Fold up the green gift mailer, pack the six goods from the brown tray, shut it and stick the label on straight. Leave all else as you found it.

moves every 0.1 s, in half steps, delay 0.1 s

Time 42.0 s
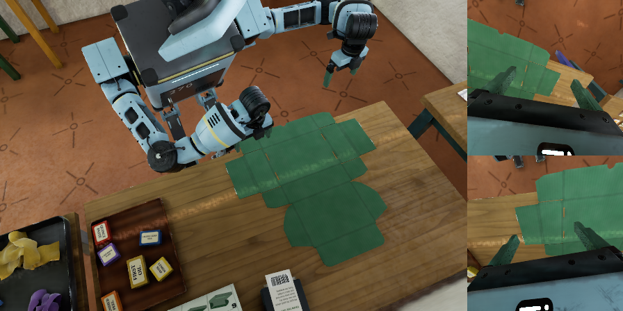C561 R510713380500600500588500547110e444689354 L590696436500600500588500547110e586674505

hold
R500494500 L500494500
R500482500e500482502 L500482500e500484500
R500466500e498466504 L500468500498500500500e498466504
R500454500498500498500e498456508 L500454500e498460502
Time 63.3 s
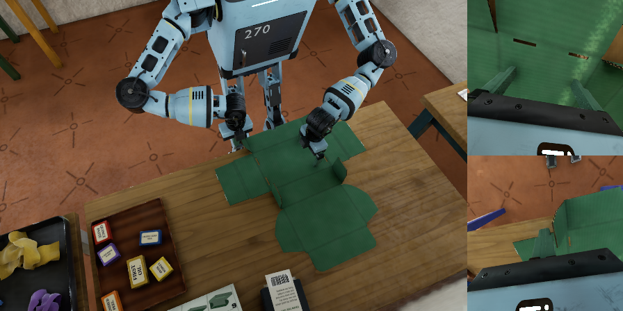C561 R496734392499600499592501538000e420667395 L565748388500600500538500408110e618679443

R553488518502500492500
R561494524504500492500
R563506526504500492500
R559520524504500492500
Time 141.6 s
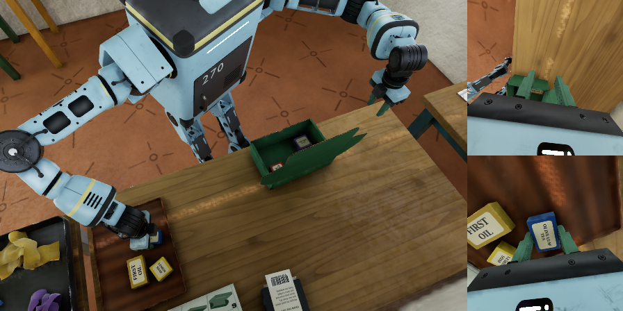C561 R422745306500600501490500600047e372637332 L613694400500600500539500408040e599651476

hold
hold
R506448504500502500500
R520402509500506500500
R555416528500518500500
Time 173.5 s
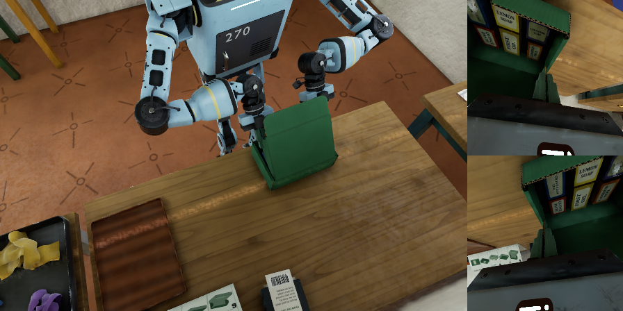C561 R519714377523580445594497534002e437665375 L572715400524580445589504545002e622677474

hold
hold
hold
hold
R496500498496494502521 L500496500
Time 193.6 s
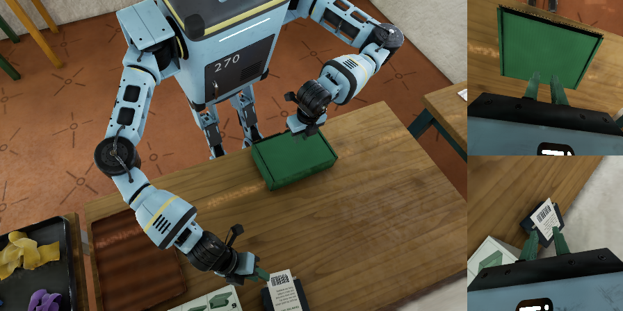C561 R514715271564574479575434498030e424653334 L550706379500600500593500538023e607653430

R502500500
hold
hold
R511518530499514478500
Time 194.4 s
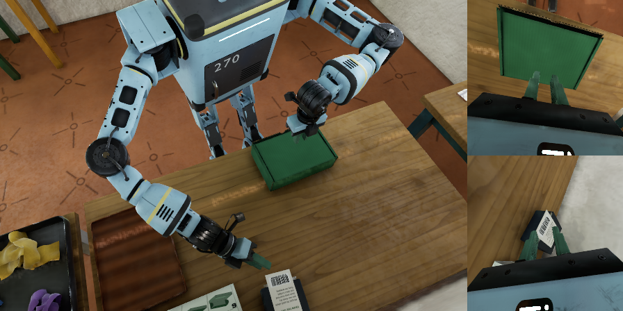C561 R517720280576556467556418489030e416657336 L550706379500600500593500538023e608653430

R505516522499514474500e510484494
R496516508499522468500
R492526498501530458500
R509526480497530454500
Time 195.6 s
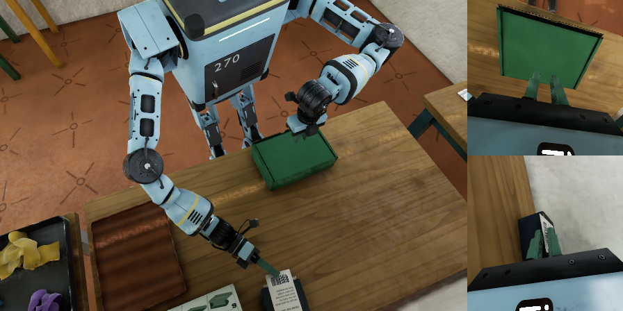C561 R526730274581513442504402483005e432673339 L550706379500600500593500538023e607653430

hold
hold
hold
hold
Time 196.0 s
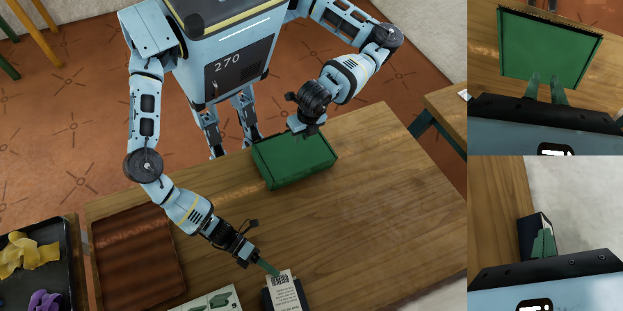C561 R526729274581512442504401484000e432673339 L550706379500600500593500538023e607653430

R496480508
R495450518
R491418538e440452490
R492406554e440442490
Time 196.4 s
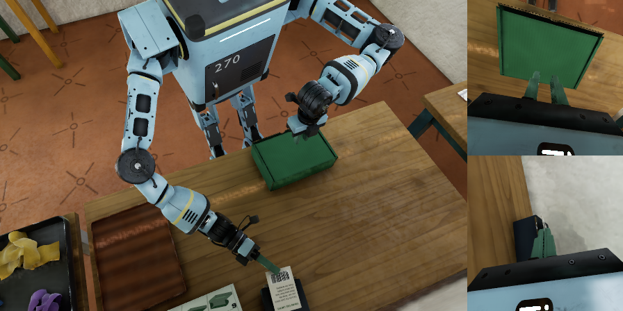C561 R526722277580514442504402483000e427671338 L550706378500600500593500538023e608653430

R502428578500498500500e454454495
R513462598500496500500e472476499
R517484610500496498500e488492500
R519498617500496500500
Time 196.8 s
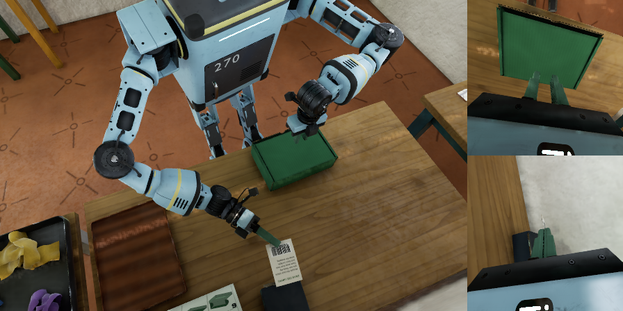C561 R526709296581514443504402483000e417661337 L550706379500600500593500538023e607653430

R521500617500494500500
R523504617500494500500
R523504617500496500500
R523502617500496498500e534526501
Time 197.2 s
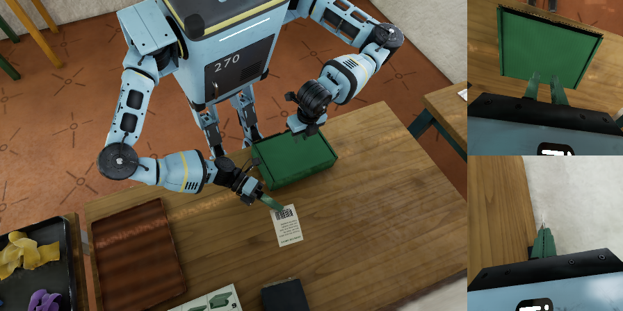C561 R531709322583514446505402483000e418664337 L550706379500600500593500538023e607653430

R521502615500494498500e540528503
R523504615500494500500e546538507
R521506615500496500500e550546513
R521504617500496500500e557550518
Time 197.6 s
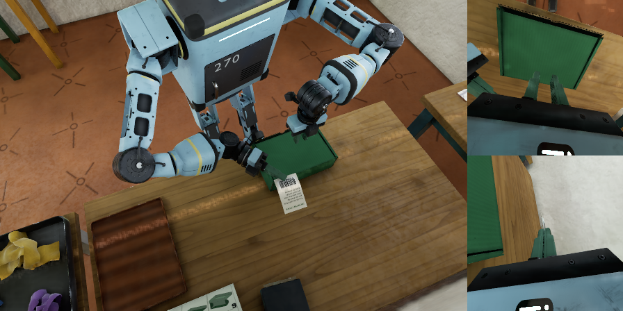C561 R536710347585514449506402483000e427670338 L550706379500600500593500538023e607653430

R521502617500496500500e561552524
R519506615500496500500e565556530
R519506615500494500500e567558538
R519512611e565558544
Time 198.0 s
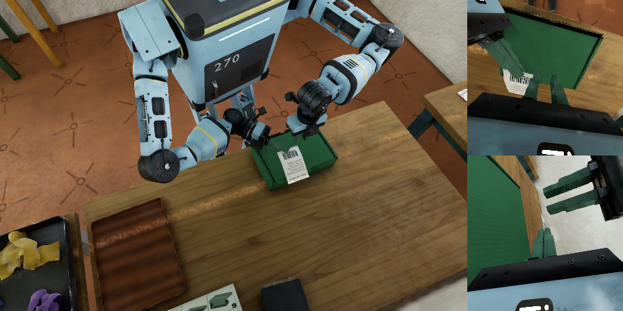C561 R540711373587514452506402483000e440682343 L550706379500600500593500538023e607653430

R521536589500496498500e553556548
R518562562e533548547
R509562532500498500500e515532532
R502544510
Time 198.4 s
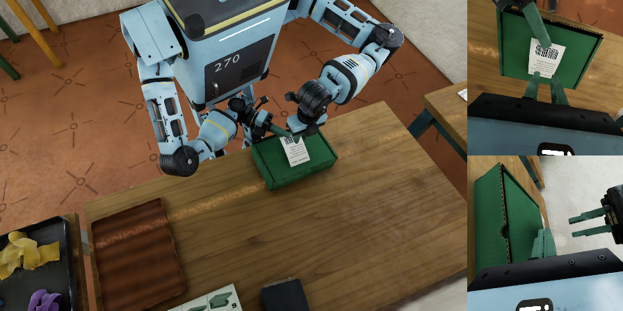C561 R544720390588513454506402483000e452694354 L550706379500600500593500538023e607653430

R500526502
R500508500
hold
hold
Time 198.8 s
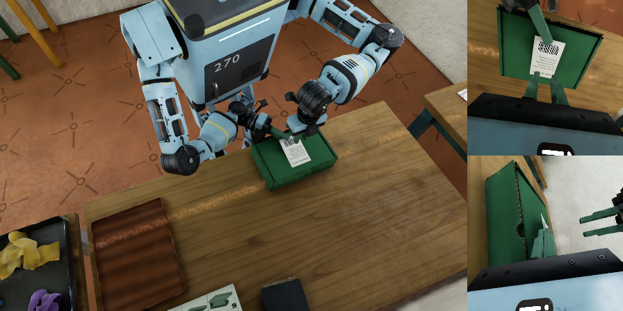C561 R544725391588513454506402483000e452697356 L550706379500600500593500538023e607653430

hold
R500500500 L504538488
R498500502498498502500 L509574478
R498500502 L511586474
R498498502 L511580472e486532496
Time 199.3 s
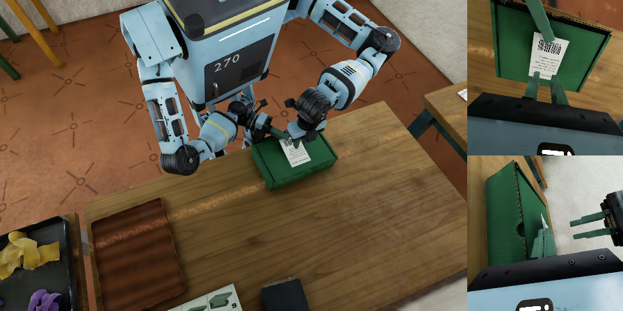C561 R544725391588514455507402484000e452696356 L551714376500600500593500538023e606657430

R498500502500498500500 L506562484e488522496
L502540494
L500522500
L500512500
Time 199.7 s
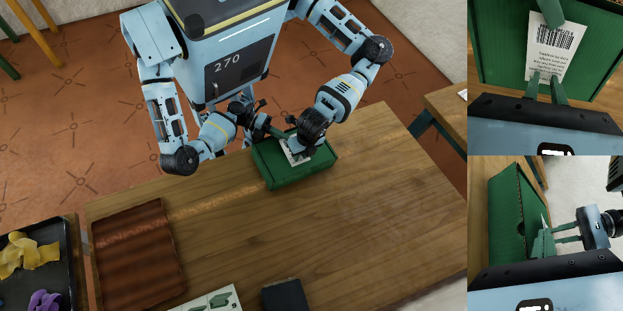C561 R544724391589514456507402484000e451696355 L553728372500600500593500538023e604663429

L500508500
R500498500500500500514 L500510500
R500496500500500500509 L500512500
R494492504
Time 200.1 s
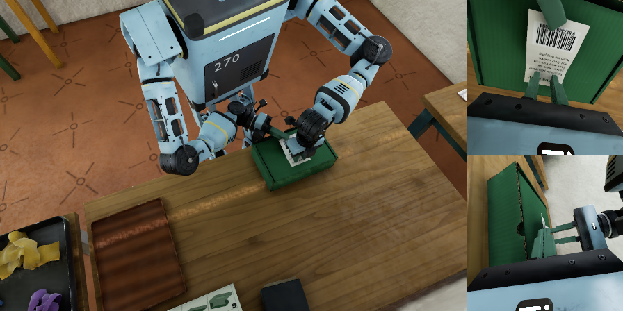C561 R544724391589514456507402484000e451696355 L552729372500600500593500538022e603664429

R466484517
R435478524e466506497 L498508502
R424476492e447486478 L496488508
R427476454500500498504e429462460 L493470518
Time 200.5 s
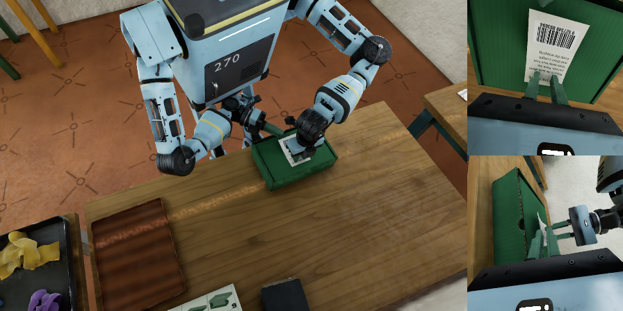C561 R536721395589514456508402484008e447697355 L552729372500600499593500538022e604664429

R430474436e417444456 L485480534
R428478434e401444465 L479510551
R428478434e381448481 L485526538
R434480440e382450495 L494524512
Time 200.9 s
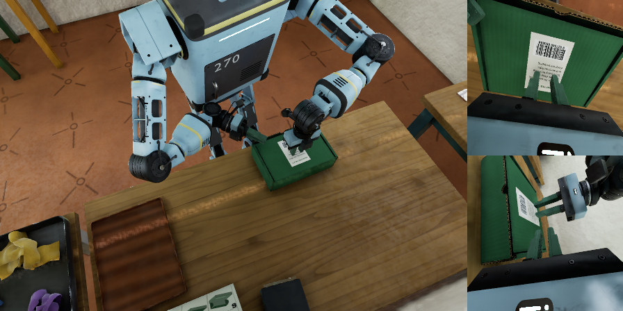C561 R520716383589513456507402484012e429686346 L549726380500600500593500538023e606663431

R461486463e430466502 L498514500
R488496486500502500505 L500510500
L500512500
R502502500500500500497 L500508500
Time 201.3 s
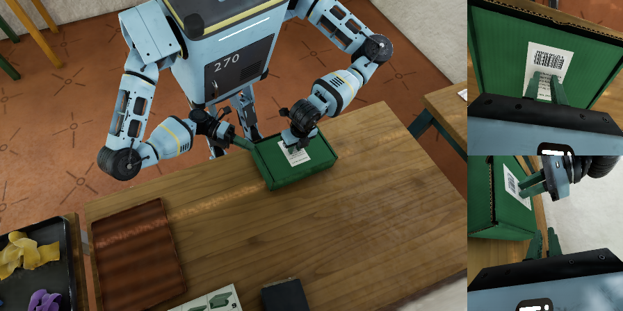C561 R511713374589513456507402484018e413679346 L549729381500600499592500538022e606665432

L496486506
R500500498 L492468516
L485478536
L479508551
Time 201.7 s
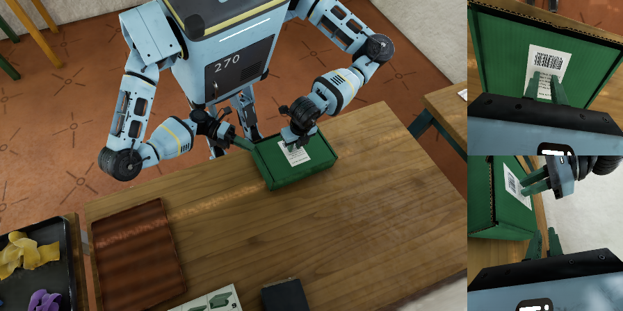C561 R511713374589513456507402484015e413679346 L548726383500600500593500538023e606664432

L485526536
L494526512
L500520502
L500510500
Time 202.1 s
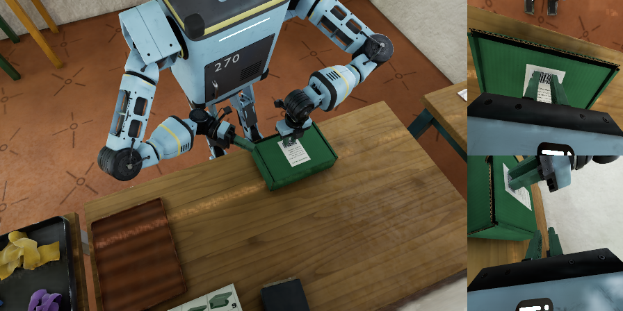C561 R511713374589513456507402484015e413679346 L545729390500600500593500538023e607667435

hold
hold
hold
L506458504e510472498
L514410512502500500504e522446503
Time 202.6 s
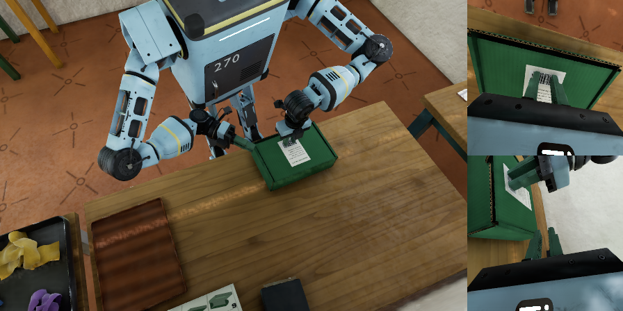C561 R511713374589513456507402484015e413679346 L545729390500600499593500538022e607667435

L537402533500500500500e539442533
L560426558500500500508e554454568
L578448572e561464594
L584460578502500500504e557468612
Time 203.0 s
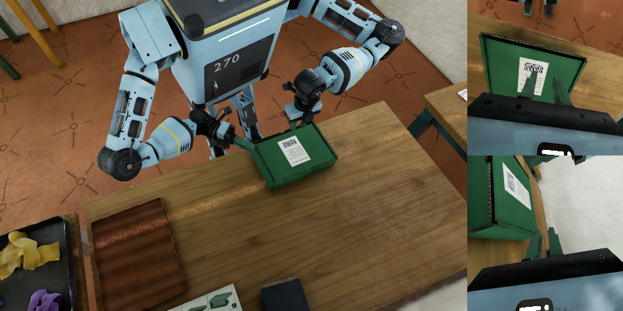C561 R511713374589513456507402484015e413679346 L553711397500600499593500538031e615656442

L586464582e550468625
L584464580500500500505e538466631
L586466580e526468639
L580470574e510470632
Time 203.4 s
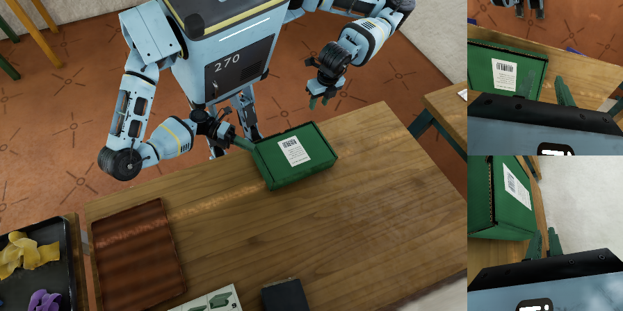C561 R511713374589513456507402484015e413679346 L571703415500600499592500538040e626649469

L551482547502500500500
hold
L502502500
L500500498
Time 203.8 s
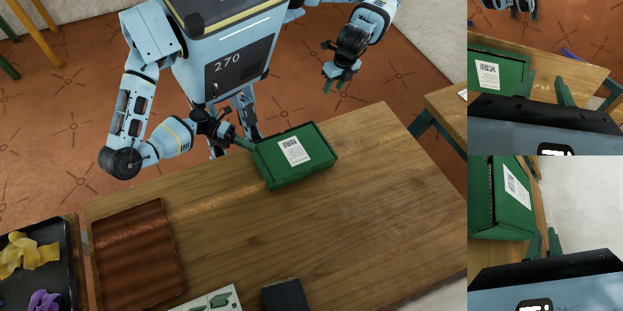C561 R511713375589513456507402484015e413679346 L582699425500600499593501538040e627645488

hold
hold
hold
hold
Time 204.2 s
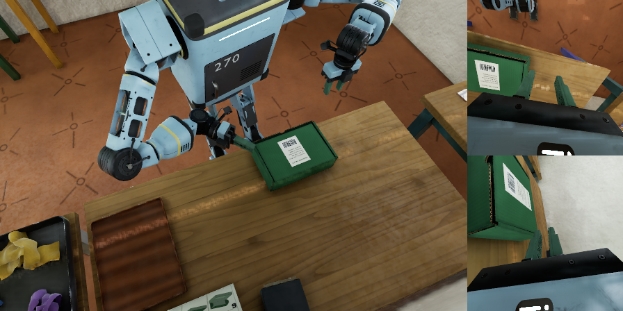C561 R511713374589513456507402484015e413679346 L582699425500600500592500538040e627645487

hold
hold
hold
hold
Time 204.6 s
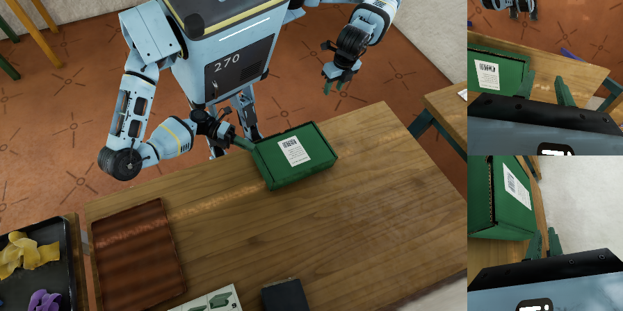C561 R511713374589513456507402484015e413679346 L582699425500600500592500538040e627645487

hold
hold
hold
hold
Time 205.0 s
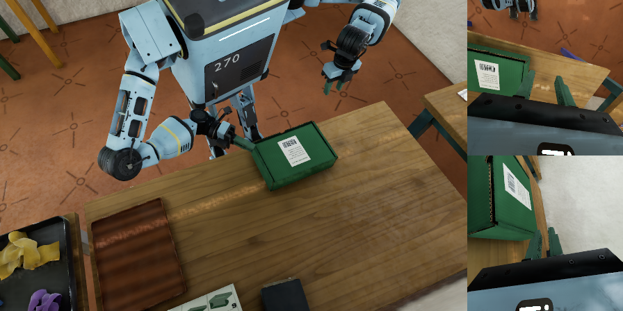C561 R511713374589513456507402484015e413679346 L582699425500600500592500538040e627645487

done
